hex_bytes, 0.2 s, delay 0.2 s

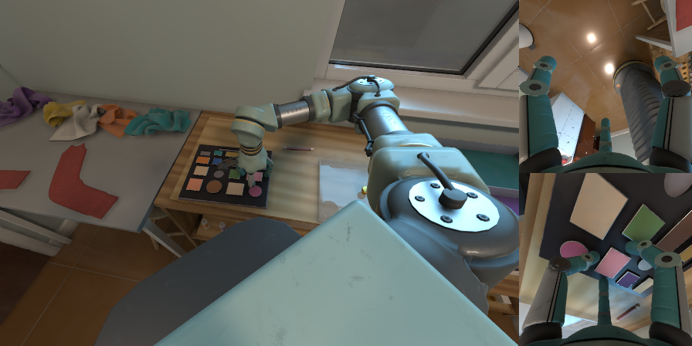R -19 560 381, 2 100 2, 9 -3 100, 56, tips 0 -19 146, 39 18 147, -42 20 148. L -647 256 -23, 0 100 0, 20 0 98, 142, tips 0 82 147, 71 -41 147, -71 -41 147. Base. Head -34 54. Camera 599, 0 81 58, 100 0 0

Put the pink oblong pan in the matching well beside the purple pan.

800800800800800800A6E8008008007F17FC7E47BD8277F87FA8017FD800800800000800800800800800800800800800800800800800800
